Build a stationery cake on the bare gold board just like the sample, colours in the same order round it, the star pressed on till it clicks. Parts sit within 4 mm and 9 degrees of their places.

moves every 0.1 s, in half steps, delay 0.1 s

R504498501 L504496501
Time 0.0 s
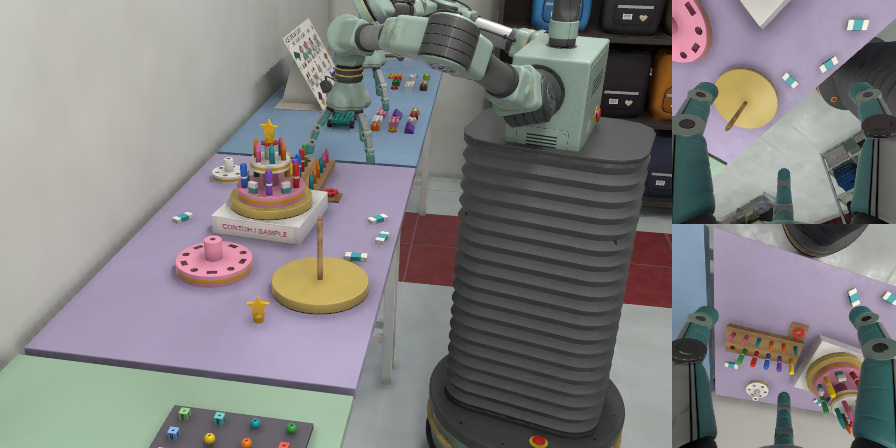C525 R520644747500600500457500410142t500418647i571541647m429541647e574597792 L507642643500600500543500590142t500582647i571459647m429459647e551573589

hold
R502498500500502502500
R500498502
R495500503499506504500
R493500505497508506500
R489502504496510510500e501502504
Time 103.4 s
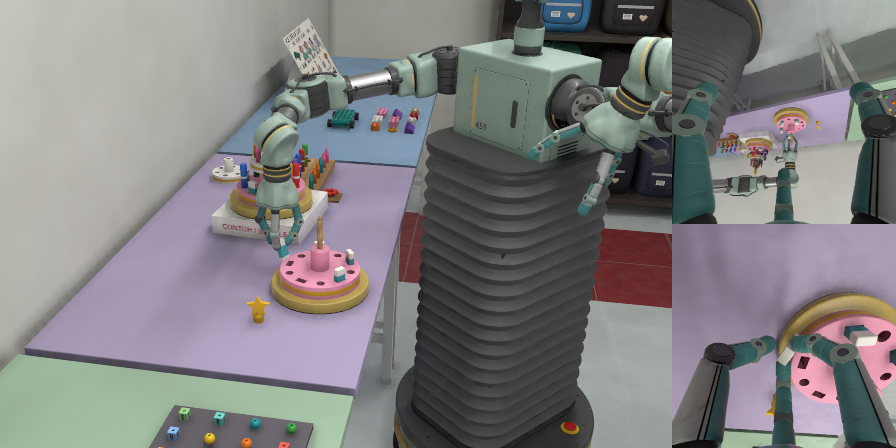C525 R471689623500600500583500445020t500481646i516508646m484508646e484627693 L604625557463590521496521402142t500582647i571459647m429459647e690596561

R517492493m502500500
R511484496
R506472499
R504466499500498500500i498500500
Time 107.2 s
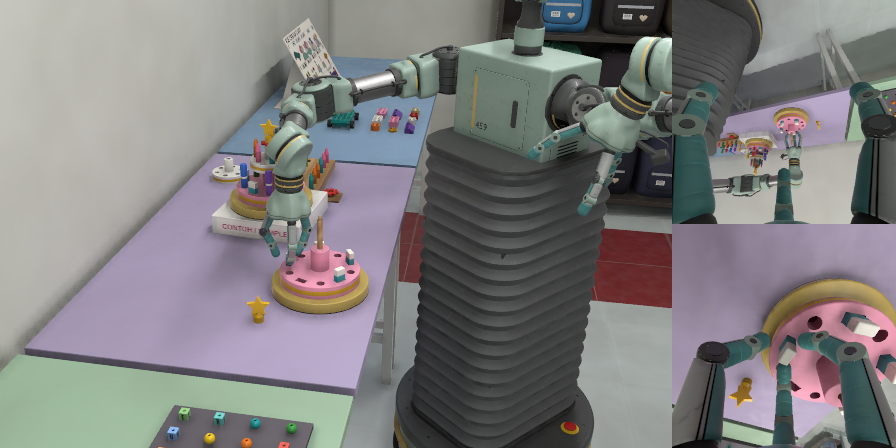C525 R475690613496600499596503471035t500474647i522513647m478513647e486627684 L604625557463590521496521402142t500582647i571459647m429459647e690596561

R499416520500504500500
R495382544500510500500e482434536
R490354586500520500500e474418577
R486344625500528500500e470414611
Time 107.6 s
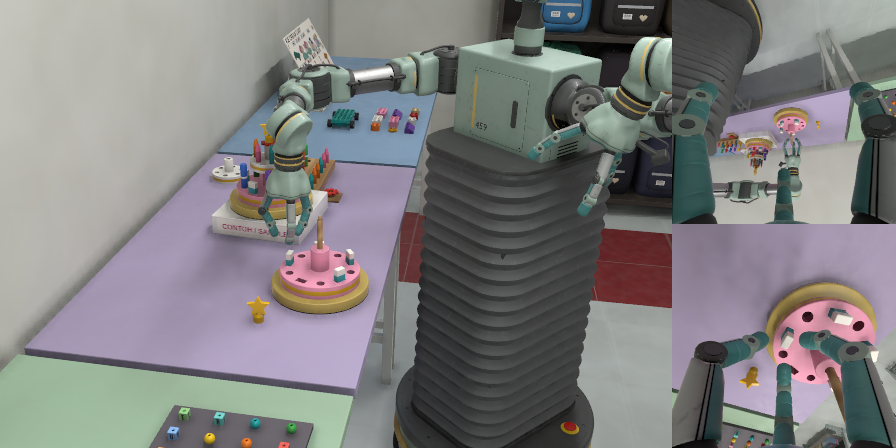C525 R474674619496600499594504467039t500472647i524514647m476514647e484617690 L604625557463590521496521402142t500582647i571459647m429459647e690596561

R483340659500534498500
R482342675500538498500
R483350682501540496500
R483368684503540496500
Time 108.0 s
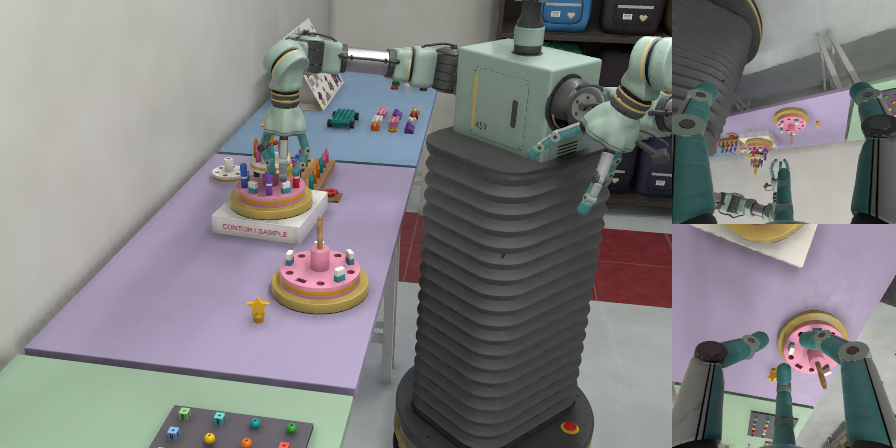C525 R471648646496600499585503448039t500472647i524514647m476514647e480602716 L604625557463590521496521402142t500582647i571459647m429459647e690596561

R483402684503542496500
R483440684502542498500
R481472683500542498500
R481490683500540498500
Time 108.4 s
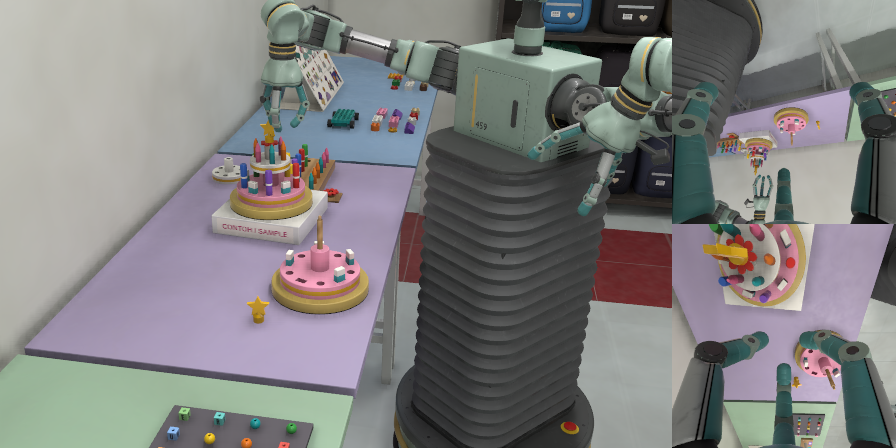C525 R467635680497600500568502427039t500472647i524514647m476514647e485596742 L604625557463590521496521402142t500582647i571459647m429459647e690596561

R481498683500540498500
R481502683500540498500
R481514681500540498500
R483534682502540498500
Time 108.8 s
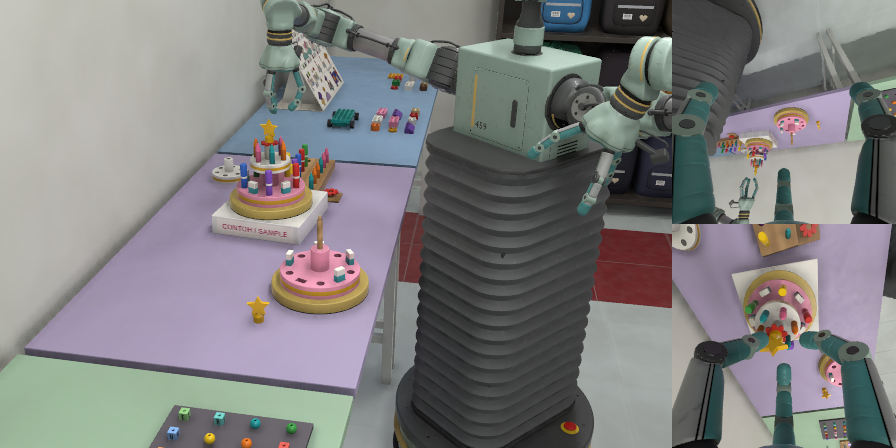C525 R464636711498600500550501413039t500472647i524514647m476514647e494601767 L604625557463590521496521402142t500582647i571459647m429459647e690596561

R483568680502540498500
R481600679502540498500
R481624679500540498500
R481636681500542500500
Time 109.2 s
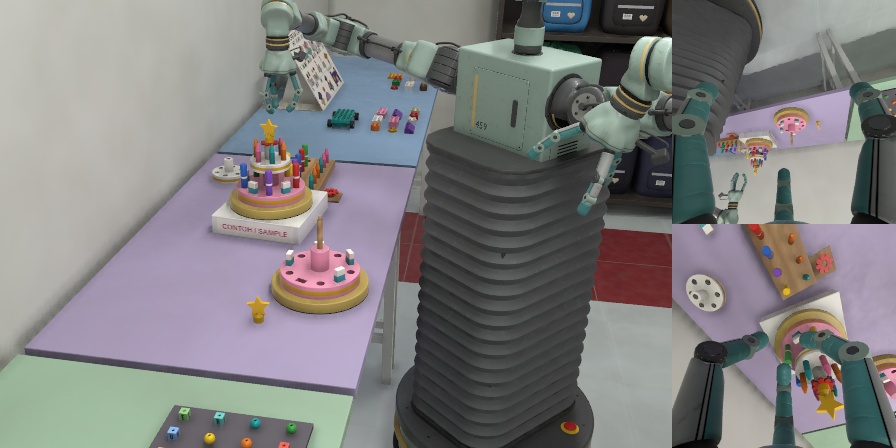C525 R461653741500600500528501404039t500472647i524514647m476514647e508613785 L604625557463590521496521402142t500582647i571459647m429459647e689596561

R483640682500542500500
R483640682502540500500e578554555
R483640680500540500500e564548541
R482640677500540502500e550542528
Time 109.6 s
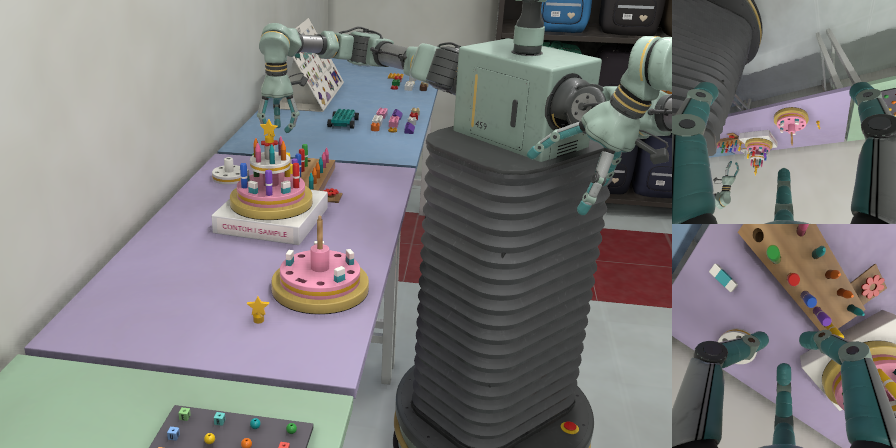C525 R458674768501600500508500400039t500472647i524514647m476514647e521623796 L604625557463590521496521402142t500582647i571459647m429459647e689596561

R482638673500540502500e528532515
R484630662502536502500e508526501
R487602630502528502500
R492570590502520502500
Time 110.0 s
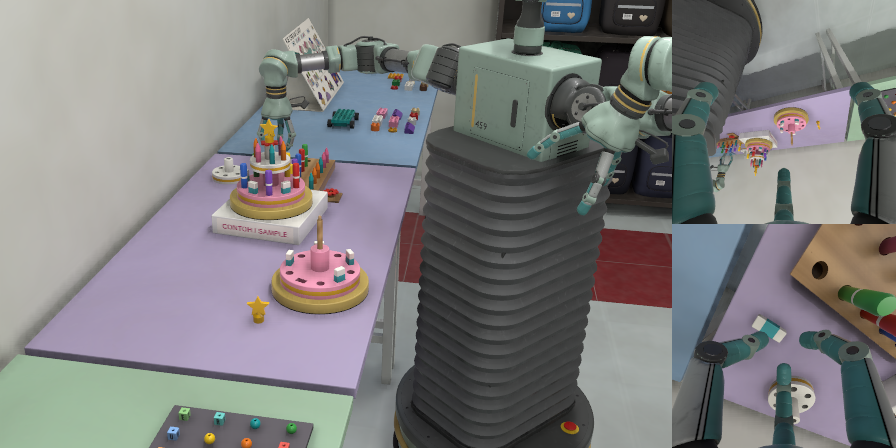C525 R455698797501600500485500401039t500472647i524514647m476514647e525628797 L603625557463591521497521402142t500582647i571459647m429459647e689596561

R494534550
hold
hold
hold
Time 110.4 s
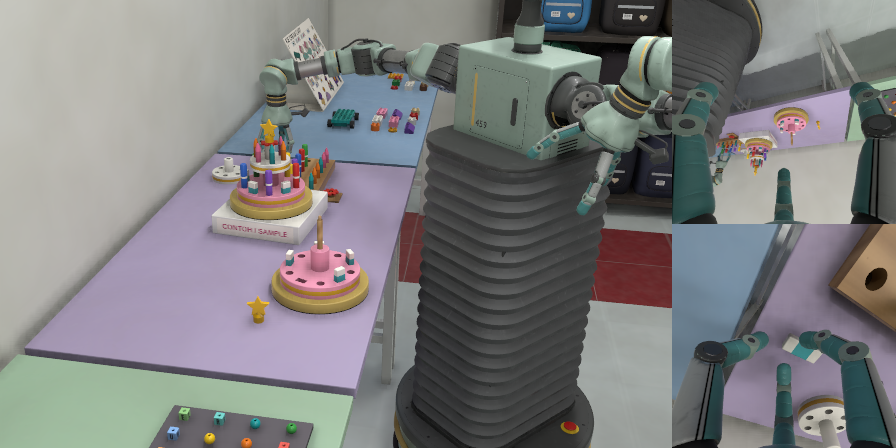C525 R455701801500600500482500402039t500472647i524514647m476514647e523628796 L604625557463591521496521402142t500582647i571459647m429459647e689596561

R502498500
R502498500
R502506498
R501518496
R501526496e491490494
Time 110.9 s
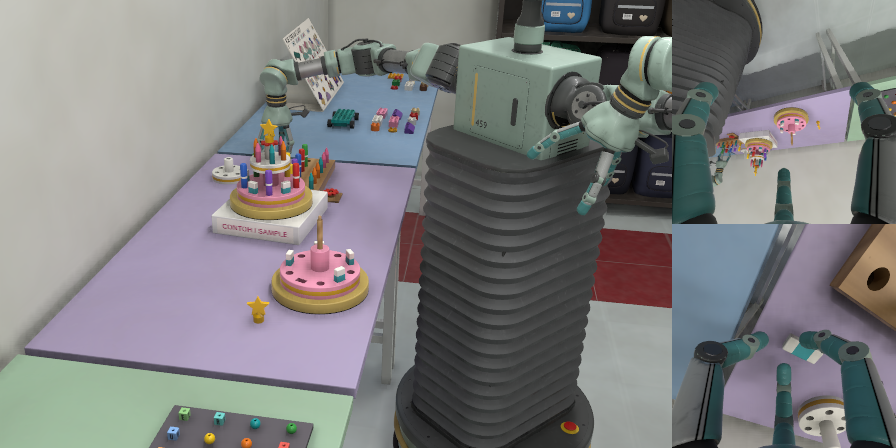C525 R455704801500600501482501402039t500472647i524514647m476514647e523628796 L604625557463591521496521402142t500582647i571459647m429459647e689596561

R500528498e487488494
R500520500e489488494
hold
hold
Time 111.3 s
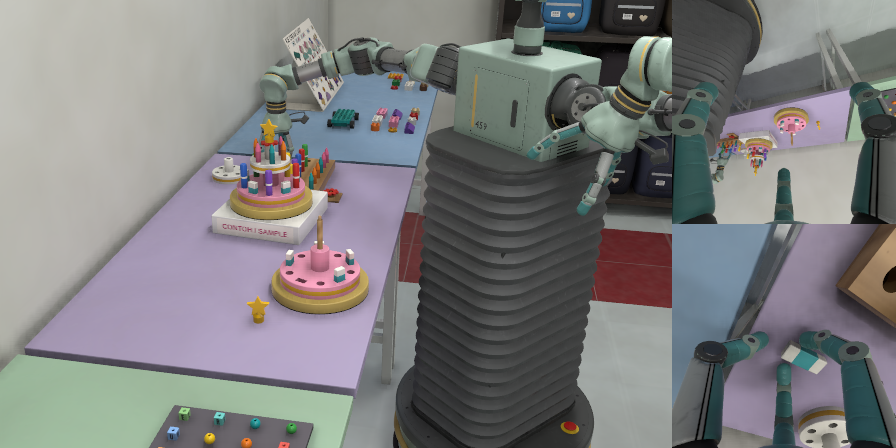C525 R454707801500600500482500402039t500472647i524514647m477514647e521626795 L604625557463591521496521402142t500582647i571459647m429459647e689596561

hold
Rt500506500i496498500m504498500
hold
Rt500506500i496498500m505497500
Rt500505500i496497500m505497500
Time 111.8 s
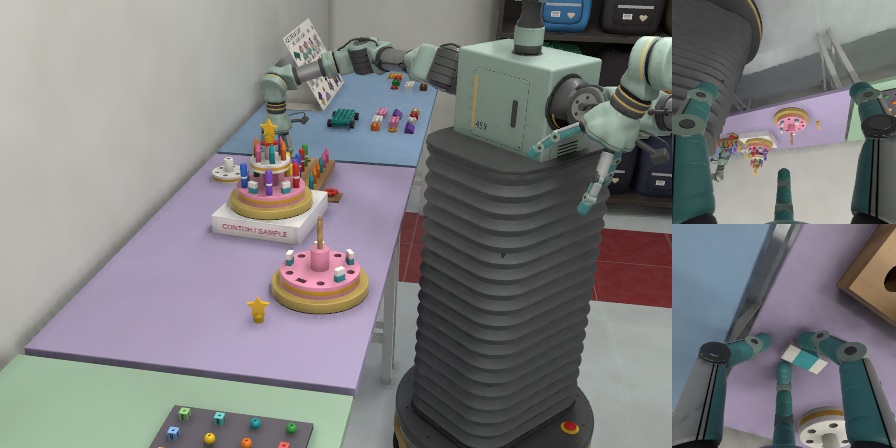C525 R454707801500600501482501402030t500478647i521512647m480512647e521626795 L604625557463591521497521402142t500582647i571459647m429459647e689596561

Ri496497500
Rt500502499i498499499m502499499
Rt500502499i497499499m503499499
Rt500501500i497499500m502499500
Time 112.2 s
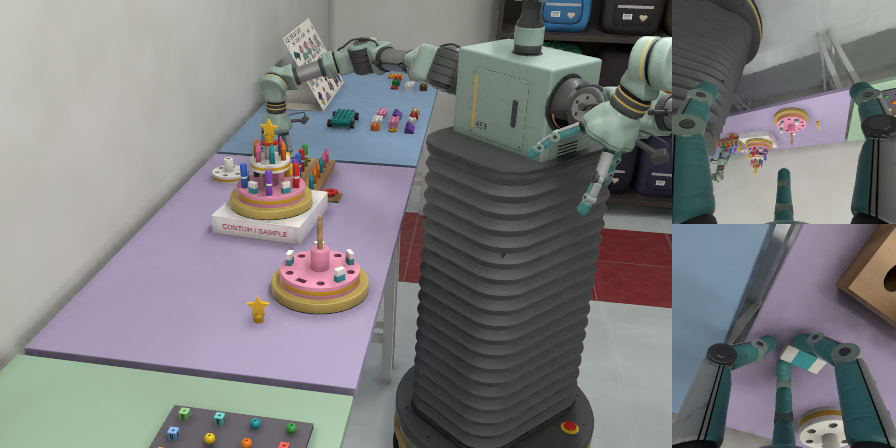C525 R454707801500600500482500402023t500482646i518510647m483510647e521626795 L604625557463591521497521402142t500582647i571459647m429459647e689596561

Ri496499500m502499500
Ri496499500m502499500
R500490498500498500500i496499500m503499500
R499474492i495499499
R490442464500492500500m504499499
R479402426500484500500i495499498
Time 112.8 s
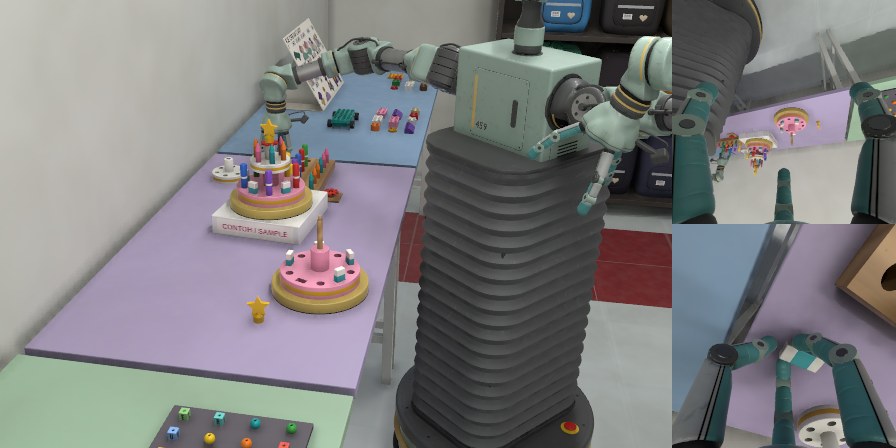C525 R454704799500600500483500401022t500482647i517509648m482509648e521626796 L603625557463591521496521402142t500582647i571459647m429459647e689596561

R466370383500472500500m505499498
R457352349500464500500i495499498
R454346331500460500500i495499498m506500498
R458346321498460500500m506500498
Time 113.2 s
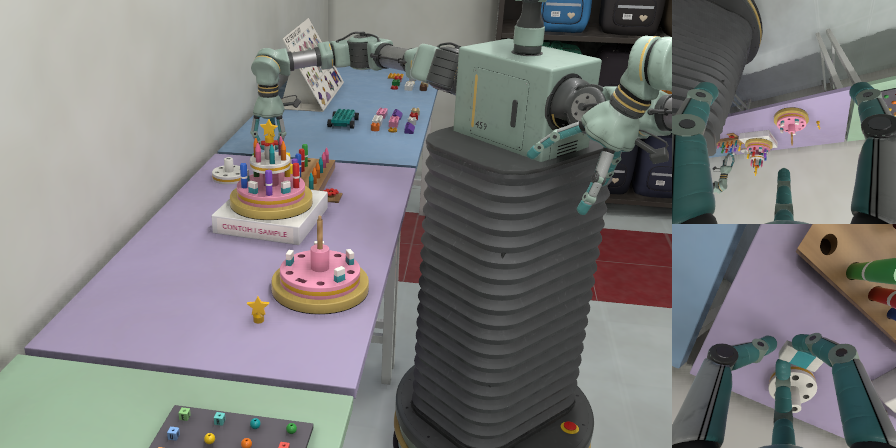C525 R447681777500600500501500400022t500482647i517509647m483509648e516620792 L604625557463591521497521402142t500582647i571459647m429459647e689596561

R464346320498458500500i494499498m506500497
R468348319498458500500
R474360320500458500500i494499497m507500497e416426402
R480386321500458500500i493499497
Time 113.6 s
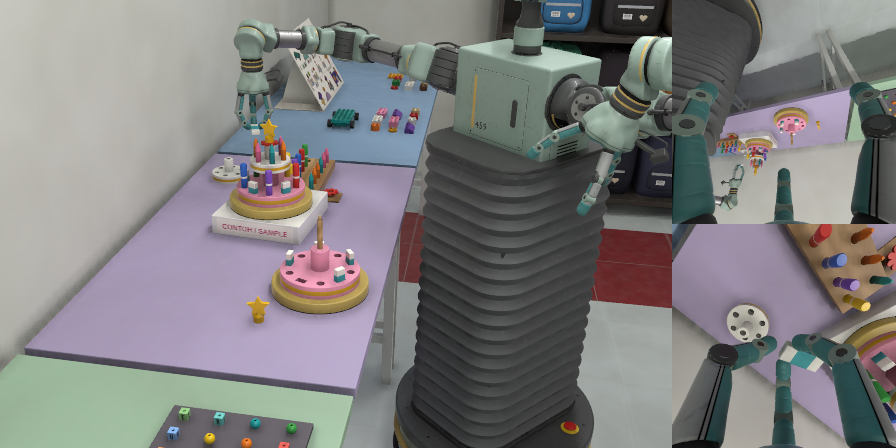C525 R441659750500600500523500403022t500482647i517509647m483509647e502611779 L603625557463591521497521402142t500582647i571459647m429459647e689596561

R488422322500458500500
R492458322500458500500
R498484321498458500500m508499497
R502494320498458500500
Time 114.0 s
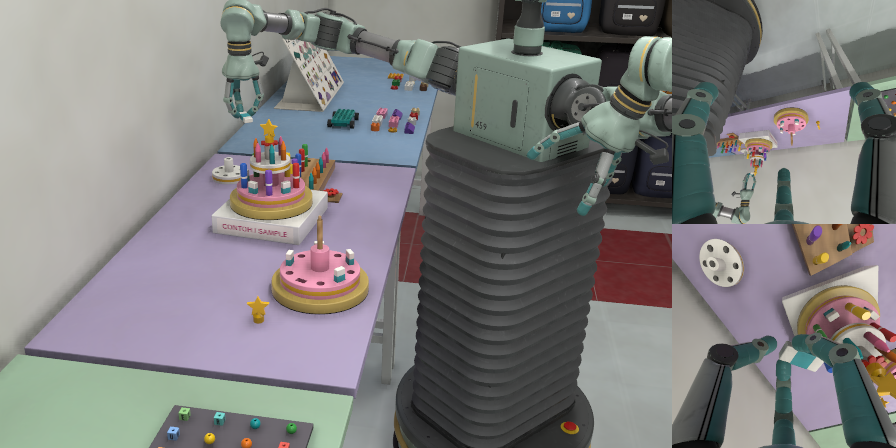C525 R438647716500600500548500412021t500482647i517509647m483509647e491602761 L604625557463591521497521402142t500582647i571459647m429459647e689596561

R508498321498458500500i492499497
R514500322500458500500
R520516323500458500500m509499497
R526544322498458500500
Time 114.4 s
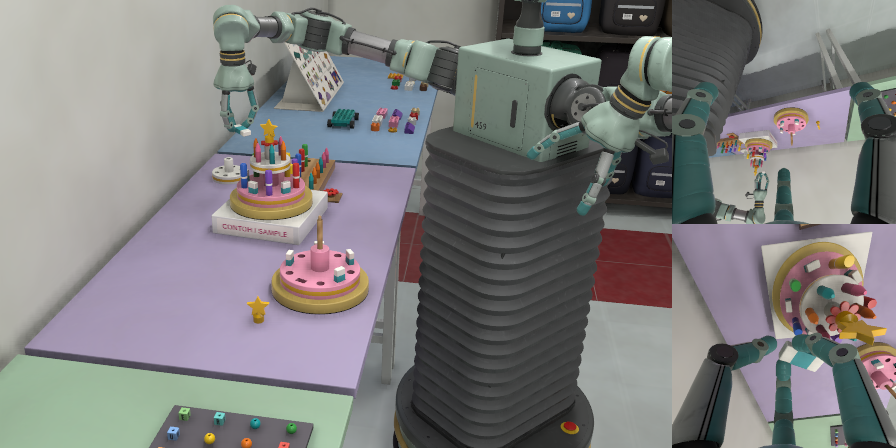C525 R440647686500600500568500427021t500482647i517509647m483509647e483599740 L603625557463591521497521402142t500582647i571459647m429459647e690596561

R530584323498458500500i491499497
R536620324498458500500
R543644322498458502500
R548656323498458502500m510499497
